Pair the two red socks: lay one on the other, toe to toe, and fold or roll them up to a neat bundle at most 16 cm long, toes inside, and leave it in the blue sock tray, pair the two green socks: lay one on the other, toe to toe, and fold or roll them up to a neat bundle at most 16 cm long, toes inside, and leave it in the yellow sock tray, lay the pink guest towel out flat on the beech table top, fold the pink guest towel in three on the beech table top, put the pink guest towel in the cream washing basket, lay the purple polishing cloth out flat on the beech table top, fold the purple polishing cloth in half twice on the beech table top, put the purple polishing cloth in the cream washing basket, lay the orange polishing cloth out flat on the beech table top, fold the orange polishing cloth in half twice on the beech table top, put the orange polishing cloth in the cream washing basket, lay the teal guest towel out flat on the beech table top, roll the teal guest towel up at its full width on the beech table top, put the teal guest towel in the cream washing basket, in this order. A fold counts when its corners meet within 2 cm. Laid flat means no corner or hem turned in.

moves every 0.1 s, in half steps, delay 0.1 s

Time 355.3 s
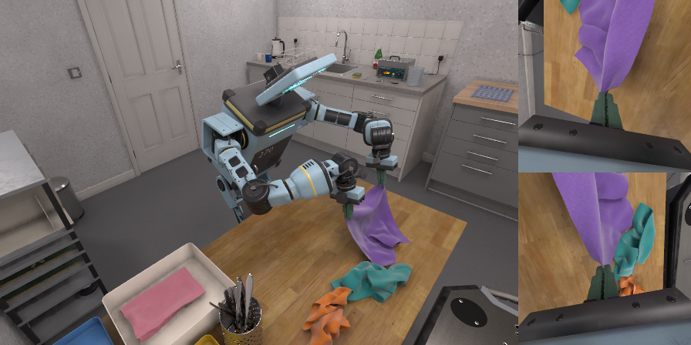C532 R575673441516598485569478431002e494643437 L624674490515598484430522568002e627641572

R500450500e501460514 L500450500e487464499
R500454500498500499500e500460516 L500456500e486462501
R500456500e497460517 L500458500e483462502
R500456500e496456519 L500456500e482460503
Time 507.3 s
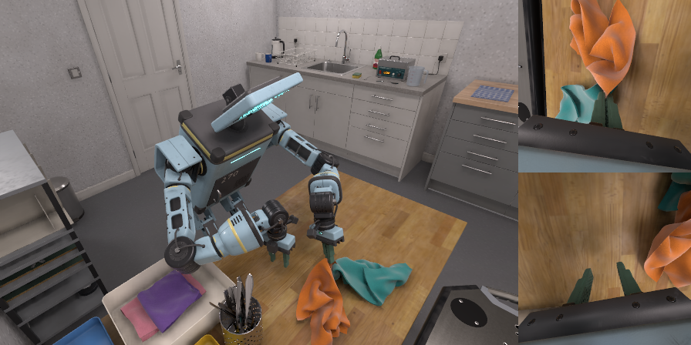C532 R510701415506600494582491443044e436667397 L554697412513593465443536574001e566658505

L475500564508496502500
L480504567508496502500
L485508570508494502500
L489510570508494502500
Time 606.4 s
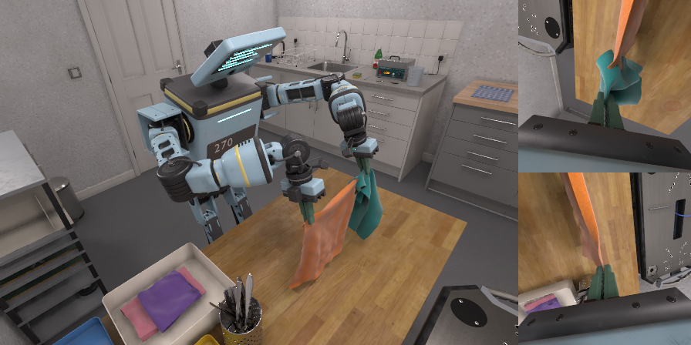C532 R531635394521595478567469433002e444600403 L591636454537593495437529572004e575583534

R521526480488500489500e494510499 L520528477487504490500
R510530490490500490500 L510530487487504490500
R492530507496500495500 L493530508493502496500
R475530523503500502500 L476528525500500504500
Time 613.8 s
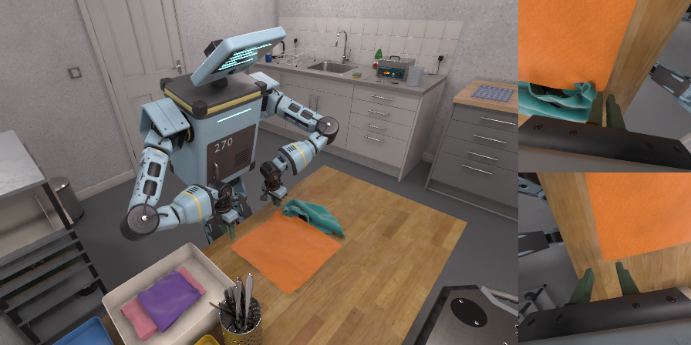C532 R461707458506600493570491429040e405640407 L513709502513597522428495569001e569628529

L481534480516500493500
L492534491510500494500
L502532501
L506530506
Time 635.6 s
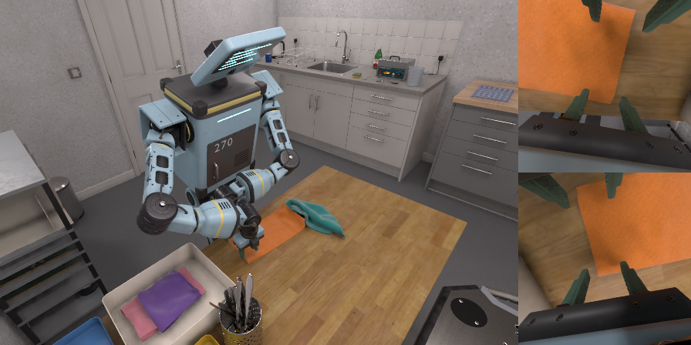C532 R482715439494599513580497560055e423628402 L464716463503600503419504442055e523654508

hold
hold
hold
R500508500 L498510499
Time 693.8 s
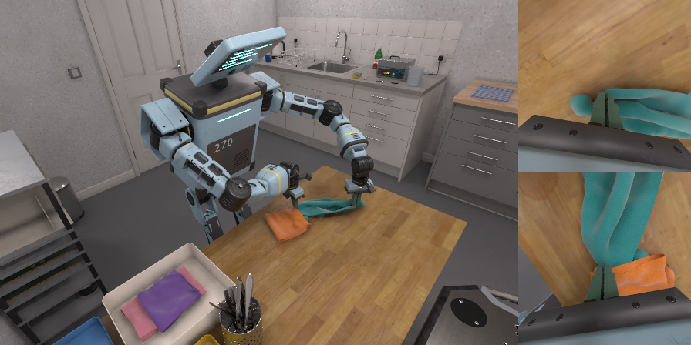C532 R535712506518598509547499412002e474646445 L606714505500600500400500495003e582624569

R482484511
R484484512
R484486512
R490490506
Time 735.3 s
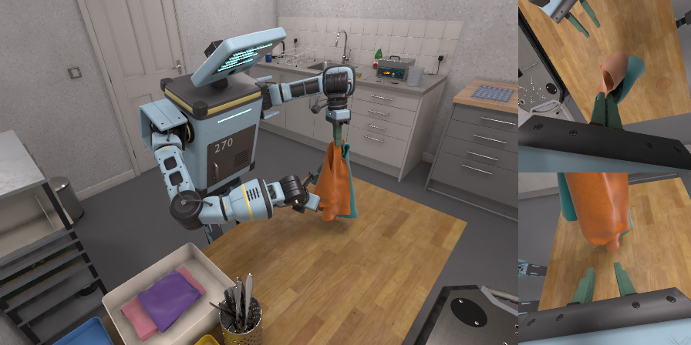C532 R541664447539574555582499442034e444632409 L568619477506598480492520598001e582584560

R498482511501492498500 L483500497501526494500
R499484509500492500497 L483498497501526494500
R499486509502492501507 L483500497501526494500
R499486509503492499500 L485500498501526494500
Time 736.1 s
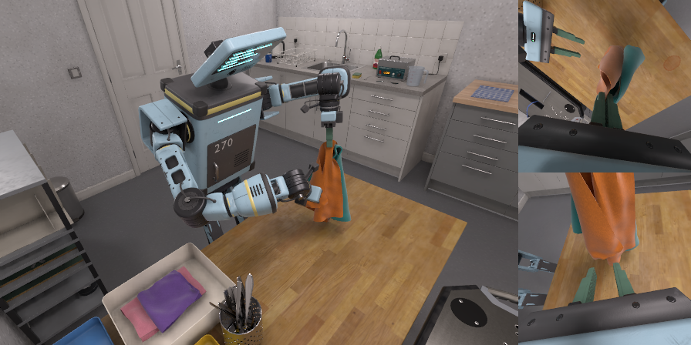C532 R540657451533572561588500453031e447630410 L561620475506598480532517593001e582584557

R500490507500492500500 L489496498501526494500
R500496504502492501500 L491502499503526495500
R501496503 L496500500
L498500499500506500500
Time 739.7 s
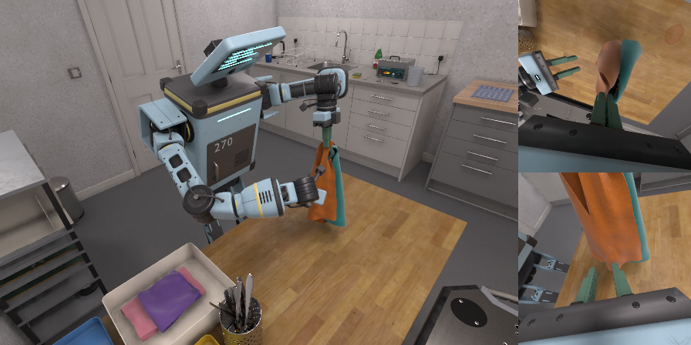C532 R541657452522566572591513460027e453630413 L559619475506598480566511574001e582584557

R504512500511498509500 L500500500502520497500
R505512503513498510500 L500500500500520496500
R505512503513498510500 L500500500500520496500
R505512503513498510500 L500500500502520497500
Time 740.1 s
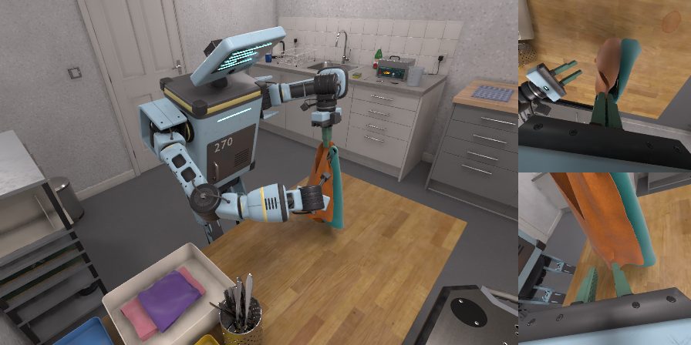C532 R542660453516560578590523464027e457631417 L559619475506598480577508564001e582585556

R505514503510498510500 L500500500502520497500
R505512503510498510500 L500498500500522496500e501494503
R503510502511498509500e524496514 L500500500500522496500
R504510500513498510500 L499500502500520496500
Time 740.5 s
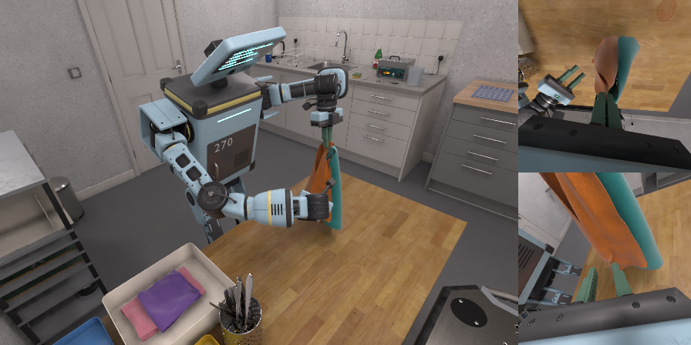C532 R543663453510555583589533467027e462632420 L559620475506598480586505551001e582585556

R506504501511498509500 L500496500500520496500
R503512502510498510500 L502502501502520497500
R503508502511498509500 L500500500502518497500
L500498500501512498500
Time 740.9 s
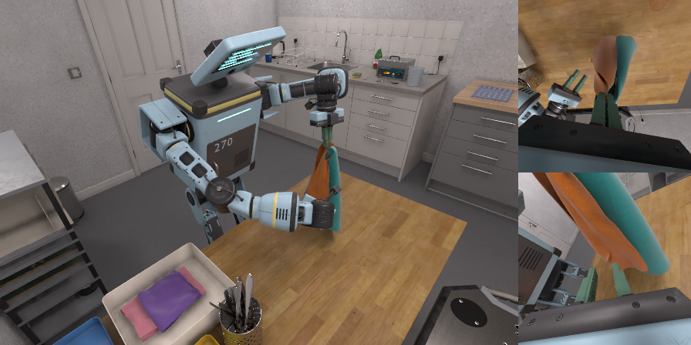C532 R544664453506548588587542472027e467631425 L559619475506598480593502538001e582585557

hold
R500500500500498500500
R500500500
L500500500
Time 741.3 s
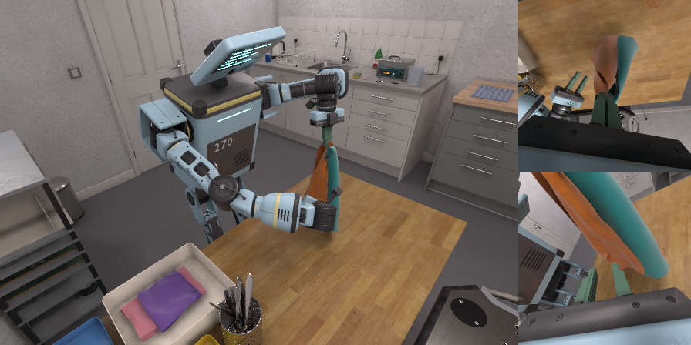C532 R545665453504546589586543474027e469631427 L558619475506598480594502535001e582585556

hold
hold
hold
hold
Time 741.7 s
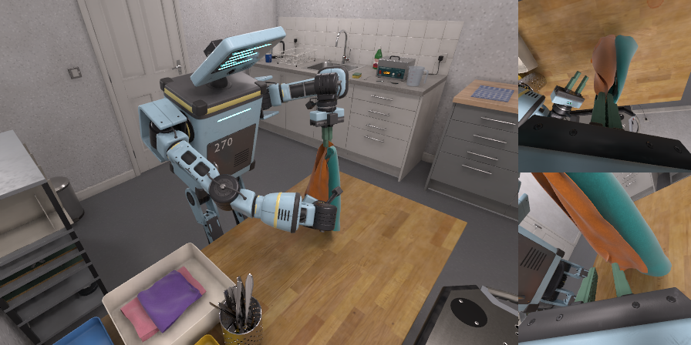C532 R545665454504546589586543474027e469631427 L558619475506598480594502535001e582585556

hold
hold
hold
hold
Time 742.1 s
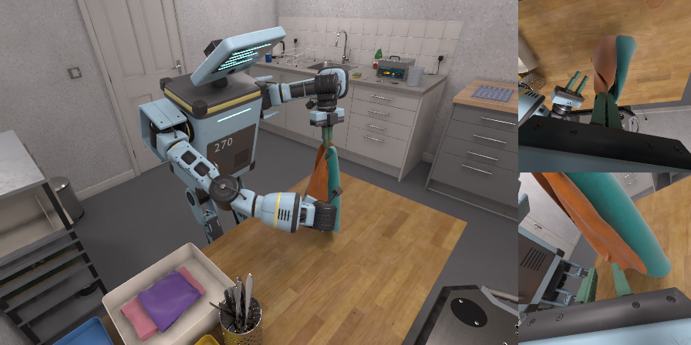C532 R545665454504546589586543474027e469631427 L558619475506598480594502535001e582585556

hold
hold
hold
hold
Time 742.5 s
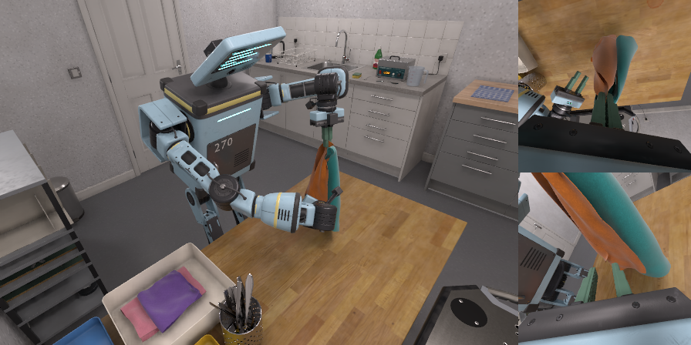C532 R545665454504546589586543474027e469631427 L558619475506598480594502535001e582585556

hold
hold
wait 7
R500506512
R501512526
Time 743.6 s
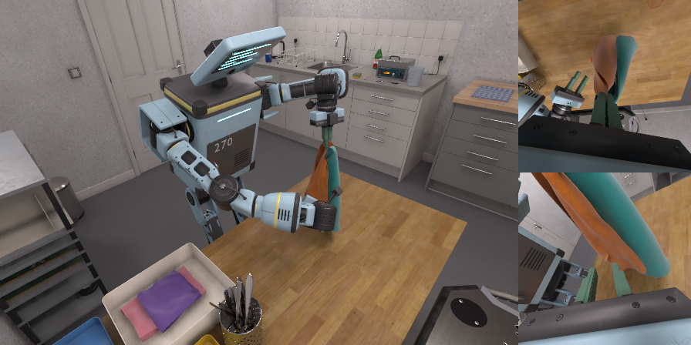C532 R545665453504546589586543474027e469631427 L558619475506598480594502535001e582585556

R503516534
R504516533
R503516532
R502514529
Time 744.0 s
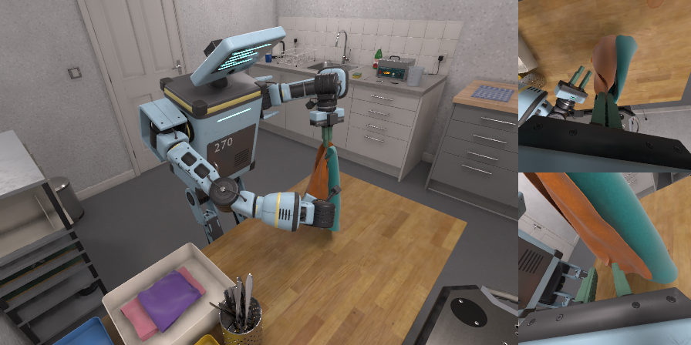C532 R545667459504546589586543474027e469634428 L558619475506598480594502535001e582585556

R502512524
R501510519500502500503
R502508517
R503508515500500500495
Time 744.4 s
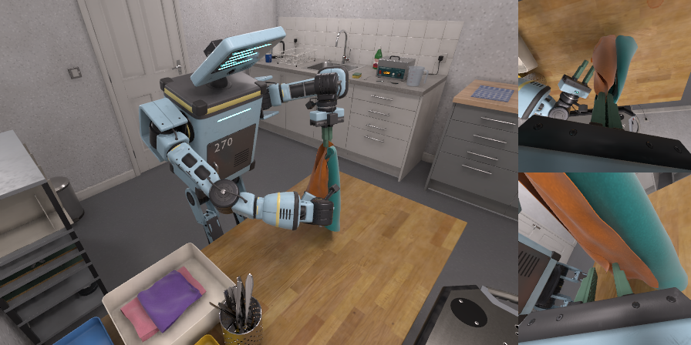C532 R546670465504546589586543473030e468637429 L559619475506598480594502535001e582585556

R503506515
R500506516500500500495
R500508516
R501508514
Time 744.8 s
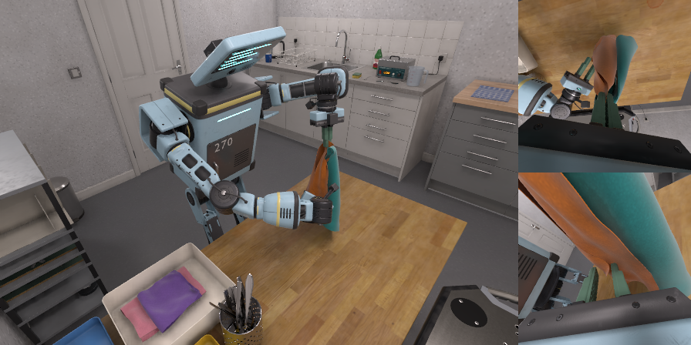C532 R546672468504546589586543473024e468638430 L559619475506598480594502535001e582585556

R501504510
hold
hold
R500502500500500500488
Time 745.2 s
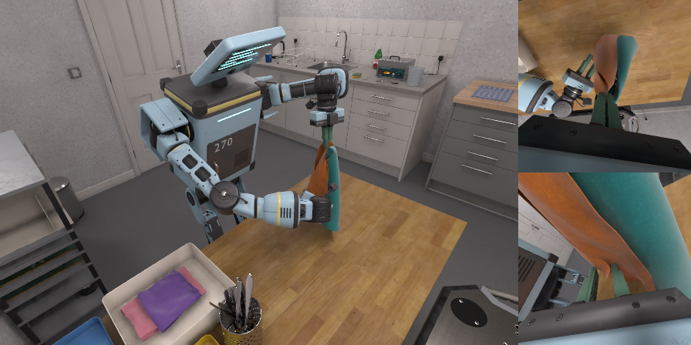C532 R546673471504546589586543473024e468639431 L559619475506598480594502535001e582585556

hold
R500500500
hold
R500500500500500500494
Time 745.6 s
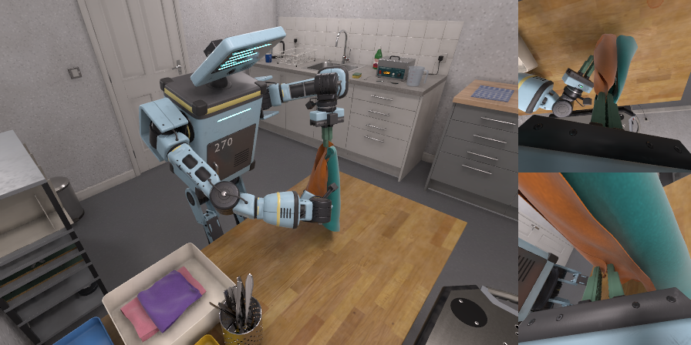C532 R546673471504546589586543473012e468639431 L558619475506598480594502535001e582585556

R500500500500500500494
R500500500500500500495
hold
hold
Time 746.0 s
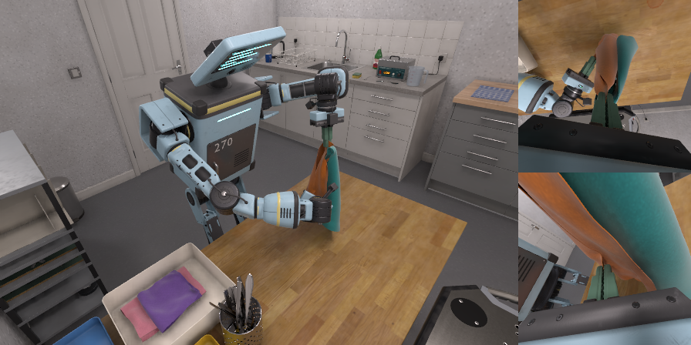C532 R546673471504546589586543473002e468639431 L558619475506598480594502535001e582585556

hold
hold
hold
hold
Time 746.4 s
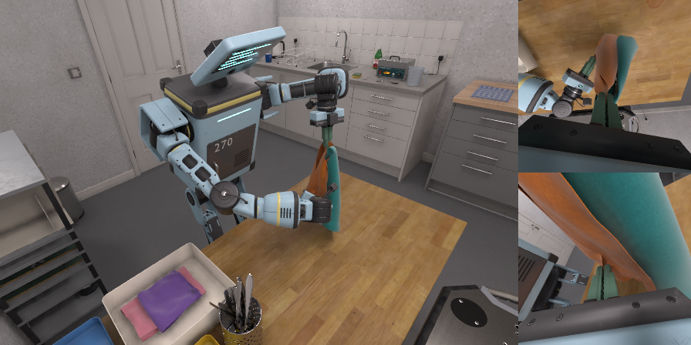C532 R546673471504546589586543473002e468639431 L558619475506598480594502535001e582585556

hold
hold
hold
hold
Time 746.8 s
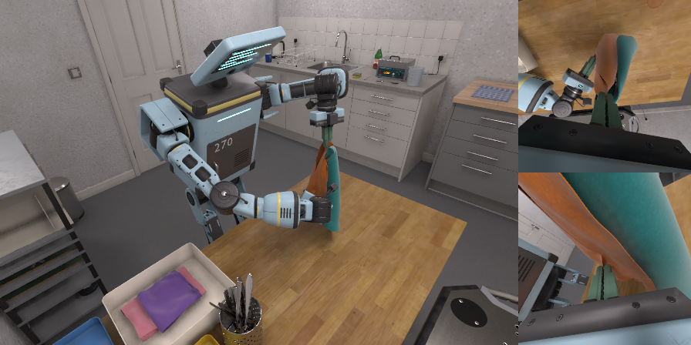C532 R546673471504546589586543473002e468639431 L558619475506598480594502535001e582585556

hold
hold
hold
hold
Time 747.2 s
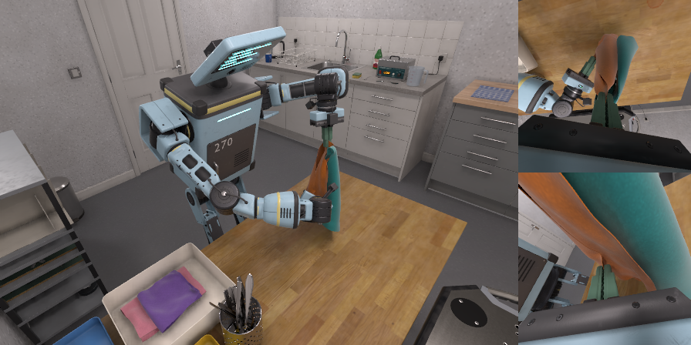C532 R546673471504546589586543473002e468639431 L558619475506598480594502535001e582585556

hold
hold
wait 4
R496498491496502500500e489494482 L503500499500490500500
R491496483489504498500 L504500498499480502500
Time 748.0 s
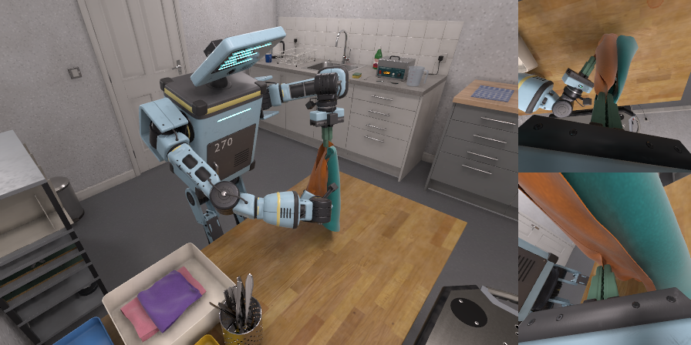C532 R546673470504546589586543473002e468639431 L559619475506598480593502535001e582585556

R486494476487506499500 L505500496498474503500
R485492473487506499500 L506500497498474503500
R485492470488504497500 L506502497500474504500
R485492470488504497500 L505502496500474504500
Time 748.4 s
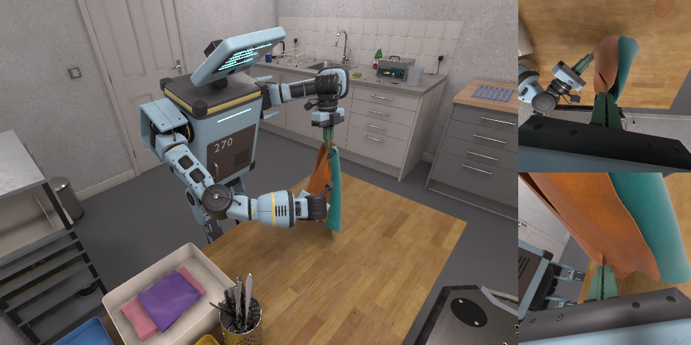C532 R543672465509554583585539466002e463638424 L560620474507598480585504552001e582585556

R486490469488506500500 L506502494498474503500
R485488466487506499500 L507502495498474503500
R483484465488504497500 L509502496499474506500
R483484462488504497500 L510502494499476506500
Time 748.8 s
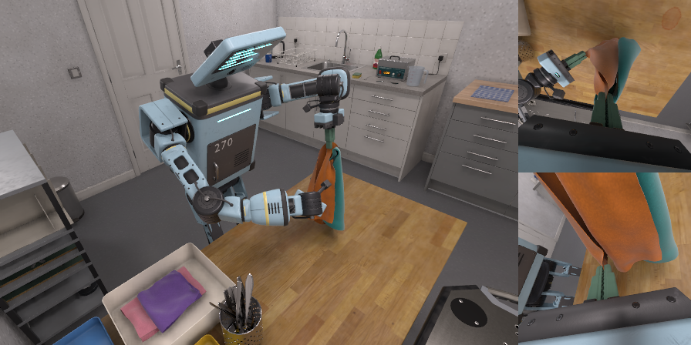C532 R540670459512561578584536460002e457636419 L561620473508598481575507566001e582585555

R483482462487506499500 L510502494498476503500
R482480459487506499500 L508502493498474503500
R480478458488506497500 L508502493498474503500e498494496
R480478458489506498500 L509504492500474504500
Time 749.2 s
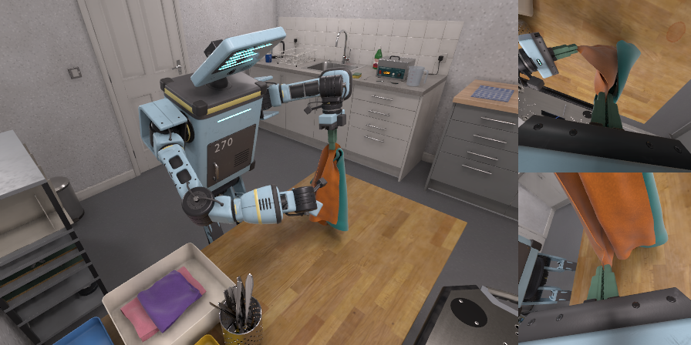C532 R536665450516569571583530452002e451632413 L564621472507598481559511580001e582585555

R480476458488504500500e476472474 L508504491498474503500
R482474459487504499500 L508506491498474503500
R484470460487506499500 L508504493498476503500
R484466460488506497500 L508502493500474504500
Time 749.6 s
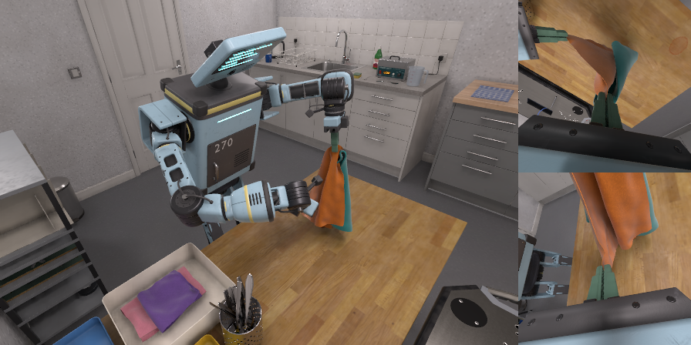C532 R532660441519575563581524447002e446627408 L565622470508598481543513589001e582585553

R482466459488504497500 L507504492499474506500
R483468458487504499500 L508506491498474503500e498496496
R485466461487506499500 L508504491498474503500
R486464464488506497500 L508504491498474503500
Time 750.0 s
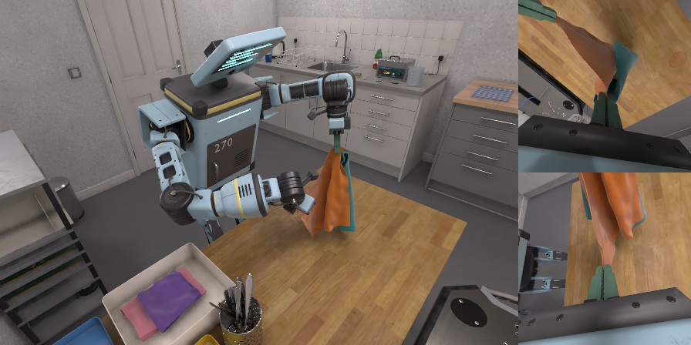C532 R528652432522580555579518442002e441622404 L567623469509598482524515596001e581585552

R485466466488506497500 L508508491500474504500
R489462468487506499500 L507506492500476504500
R490460469487506499500 L507506492498476503500
R492460470488504497500 L507506492497474505500
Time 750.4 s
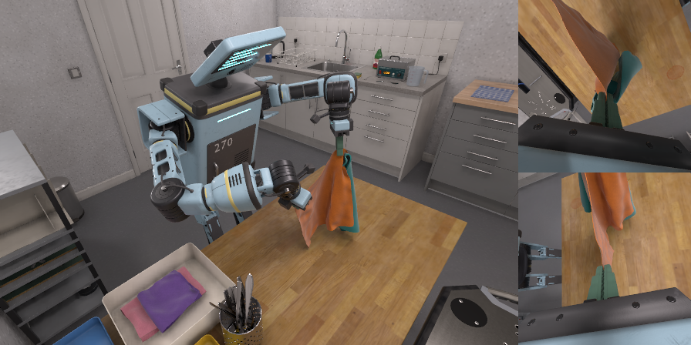C532 R525644425526585546577511437002e437616402 L569624467509598483505517598001e581585550

R493462473488504497500 L506504494499474506500
R494462474487506499500 L506504494500474504500
R493462475487506499500 L506504494498474503500
R493464480487506499500e492468493 L504504493498474503500
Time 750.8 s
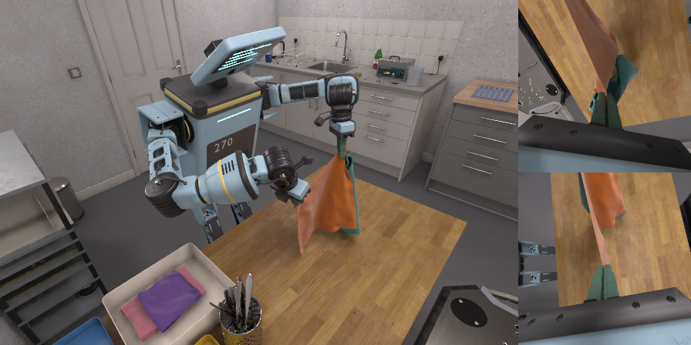C532 R524636419528588537574504433002e435610400 L570625465508598483486518597001e581586549

R497466485488506497500 L504504493500476504500e499494495
R501468487488504497500 L506504494500476504500
R501468487487504499500 L506500494498474503500
R503470488487506499500 L505502496498474503500
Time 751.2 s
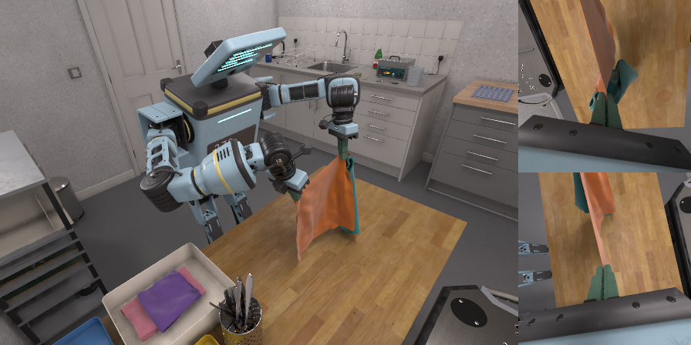C532 R524629416531591528572497431002e434605399 L571626464508598484468518593001e580586548

R502474489487506499500 L505502496498474503500
R500478493488506500500 L505502496500476504500
R500488496 L503502499501484503500
L502500501
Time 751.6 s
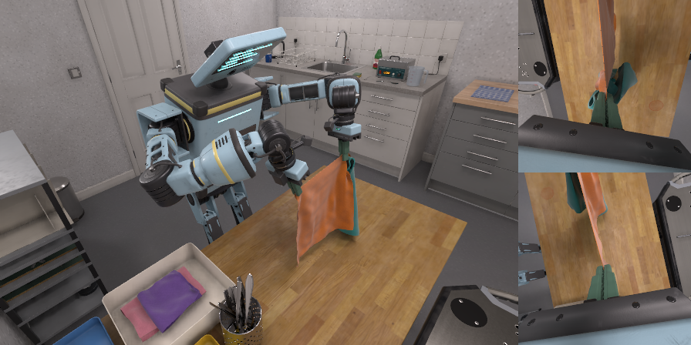C532 R524624415532593519569491429002e435600400 L572627463508598484452518586001e580586546

R500502500498500499500 L502500501
R498500499
R498500499
hold
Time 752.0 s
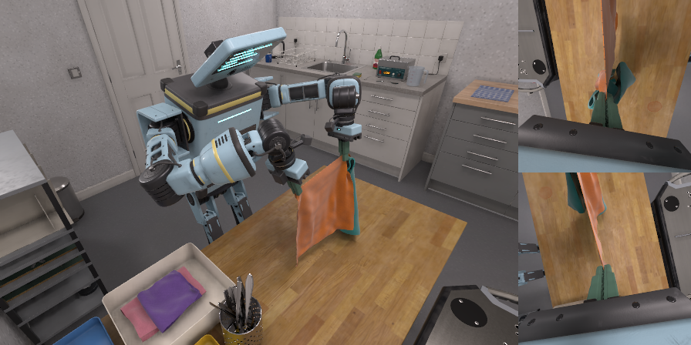C532 R524623414533593518569489428002e434600400 L572627463508598485450517585001e580586546

hold
hold
hold
hold
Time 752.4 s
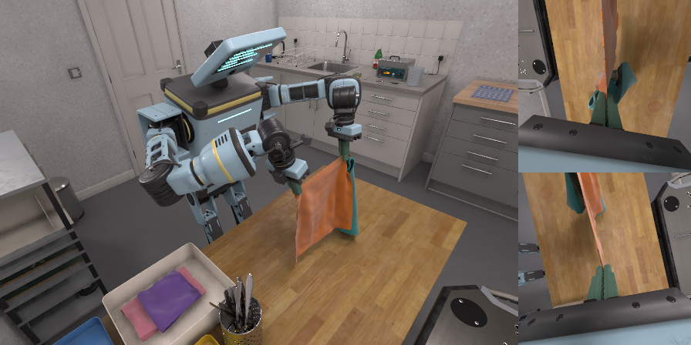C532 R524623415533593518569489428002e434600400 L572627463508598485450517585001e580586546

hold
hold
hold
hold
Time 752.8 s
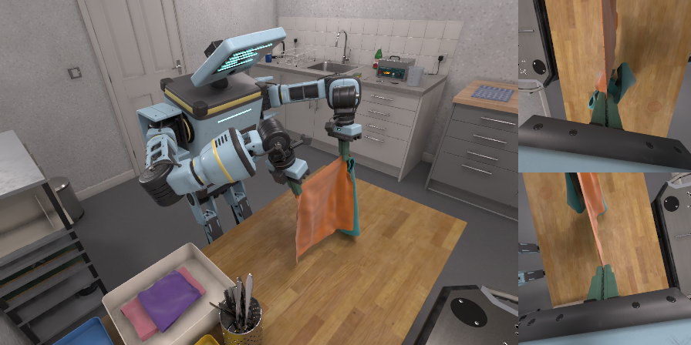C532 R524623415533593518569489428002e434600400 L572627463508598485450517585001e580586546

hold
hold
hold
hold
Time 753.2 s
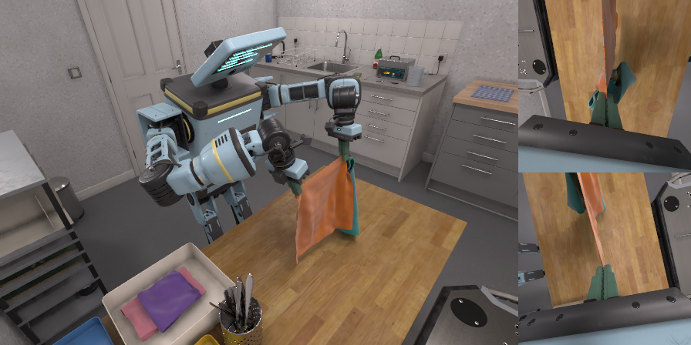C532 R524623415533593518569489428002e434600400 L572627463508598485450517585001e580586546

hold
hold
hold
hold
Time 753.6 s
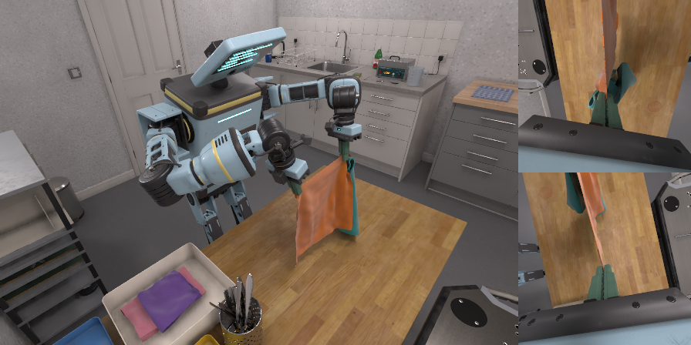C532 R524623415533593518569489428002e434600400 L572627463508598485450517585001e580586546

hold
hold
hold
R504524486497500501500 L504520489498500499500
R507546472496500500500 L509542473499498497500
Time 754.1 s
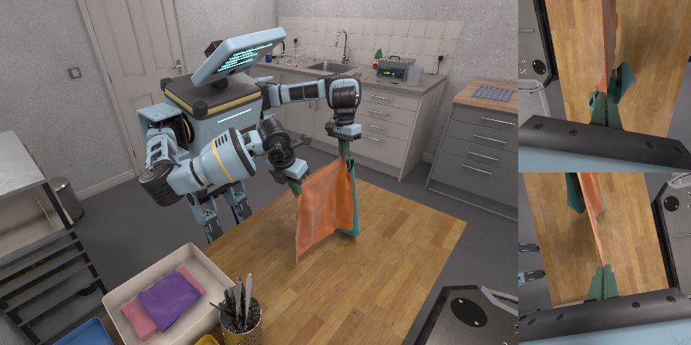C532 R524623414533593518569489428002e434600400 L572627463508598484450518585001e580586546

R511564460496502500500 L516558461499496497500
R515564453494502499500 L522558455498496496500
R518560453e507518504 L523556456498496496500e490522469
R518552457494500499500 L521550459498496496500
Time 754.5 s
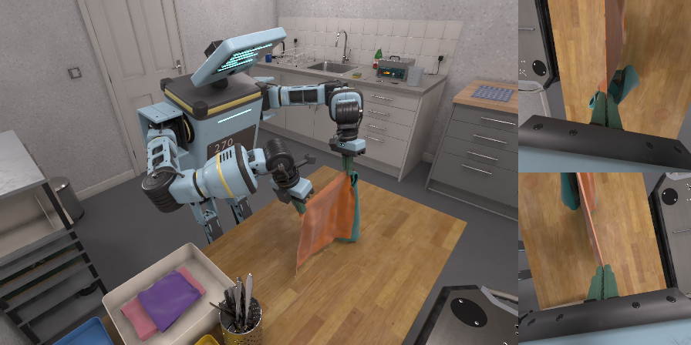C532 R526635407533593515569487428002e435605400 L574637455509598484448519583001e579591540

R511538469493502500500 L513536473498496496500
R502530489493502500500 L505528491498496496500
R489522507494502499500 L494518510
R476522521494502499500 L481520526497496498500
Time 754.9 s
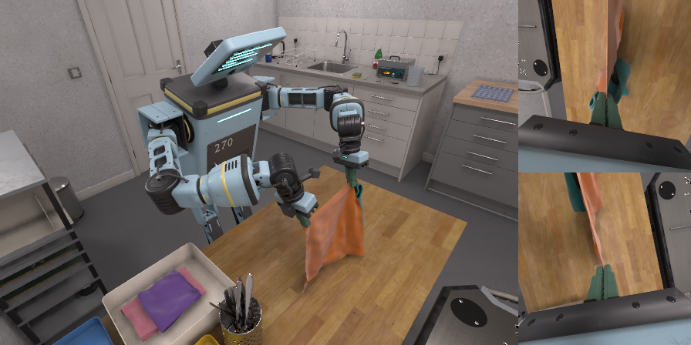C532 R529643401534594510568483429002e436608400 L577646450512598482446522581001e578595536

R464526530495500501500 L468524535497496498500
R458532536495500501500 L463528541499496497500
R453542542496502500500 L460538546499496497500e511508532
R450552547496502500500 L456550548499496497500
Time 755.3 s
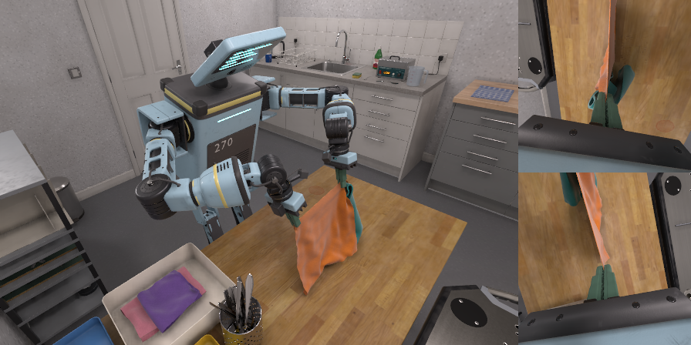C532 R522649408534594506567480429002e429611399 L570652457514597480444524579001e580597542

R446560550495500501500 L451558553499496497500
R445566551495500501500e454522499 L449564556499496497500
R444570553496502500500 L448566553
R442572552496502500500 L448568553499496497500
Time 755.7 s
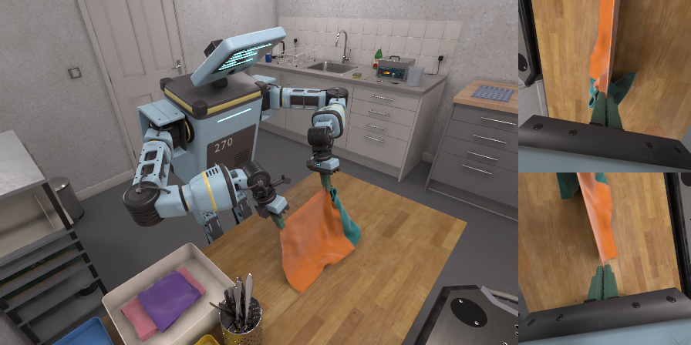C532 R511662419534594502567477429002e419616398 L559664467517596479442527577001e582602548

R442576552495500501500 L447570555499496497500
R444578553493500500500 L446572557499496497500
R444580553493502500500 L448576558498496499500
R444580553 L449578556498496499500e496546507
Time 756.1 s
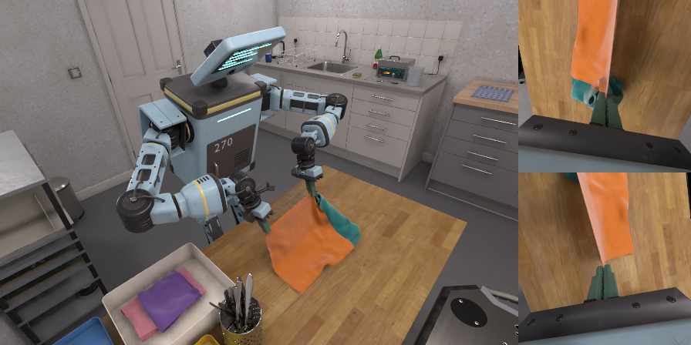C532 R499678430535594498566474430002e411623400 L548679478519596479441528575001e582610551

R444582553496502500500 L449578556499496497500
R444582553494502499500 L447574555498496496500
R442578552493500500500 L448570553498496496500
R443572550495500501500e479540520 L449566552499496497500
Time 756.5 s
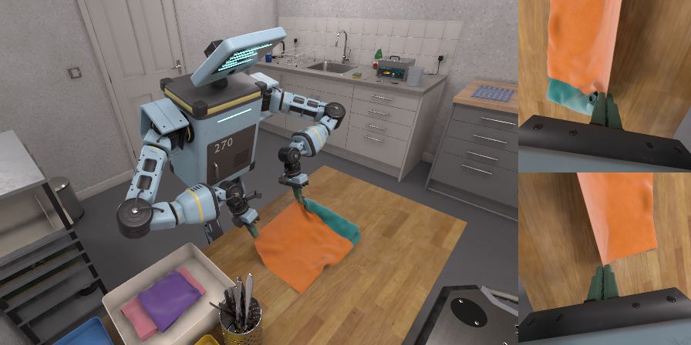C532 R488694442536593494565471430002e405632403 L537695490521595477439531573001e581621552

R448566546495502501500 L452564551499496497500
R451562541495502501500 L456562548499496497500
R451556541493502500500 L459556548499496497500
R454548540 L463544543499496497500
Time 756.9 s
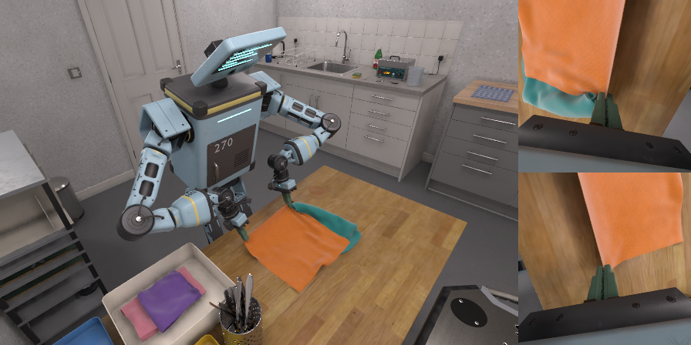C532 R478708451535593491565468431002e401641407 L527708499523595477437532571001e577633552

R458540536495502501500 L468536539498496496500e482536503
R464532530493502500500 L471528534
R477520517 L483516522
hold
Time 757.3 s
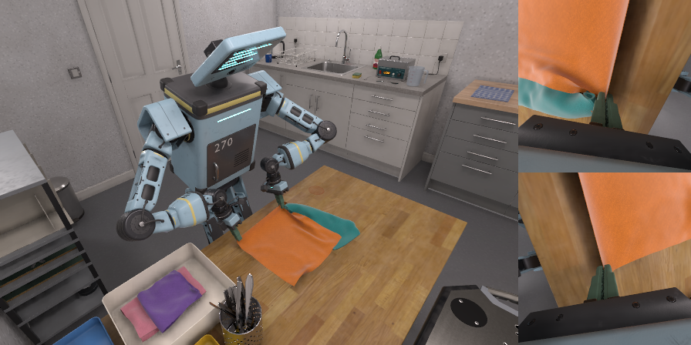C532 R471715458536592487564465432002e398648412 L521715506525594475436535569001e573642553

L501502505
hold
L501500505501498498500
hold
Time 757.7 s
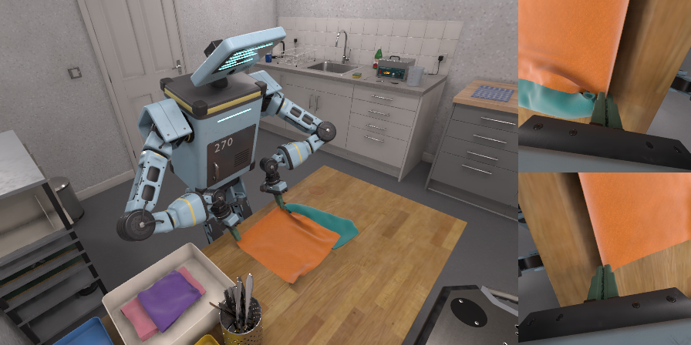C532 R470716459536592487564465432002e397649413 L520715507525594476436535569001e572643553

R495502497
hold
hold
R494504499501500510500 L501504505504500505500
R492508502502500520500 L500510507512498511500
